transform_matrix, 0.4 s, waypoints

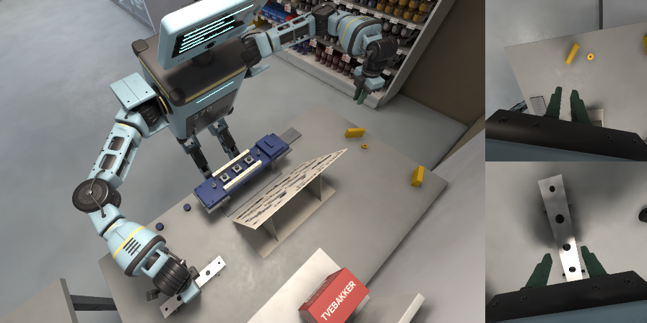R 572 -459 54, 0 0 -100, -100 0 0, 56. L 503 459 248, 0 1 -100, 92 -39 0, 18. Base. Camera 773 -331 887, -46 32 -83, 64 76 -7
right matrix: -0.004 -1.000 -0.003 0.572 -1.000 0.004 0.000 -0.459 0.000 0.003 -1.000 0.054; gripper: 0.056
left matrix: 0.386 0.922 0.002 0.503 0.922 -0.386 0.006 0.459 0.007 -0.001 -1.000 0.248; gripper: 0.018
base: 0.000 0.000 0.000

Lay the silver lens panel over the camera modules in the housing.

right matrix: -0.004 -1.000 -0.003 0.569 -1.000 0.004 0.000 -0.461 0.000 0.003 -1.000 0.025
left matrix: 0.387 0.922 0.002 0.503 0.922 -0.387 0.006 0.459 0.006 -0.001 -1.000 0.247
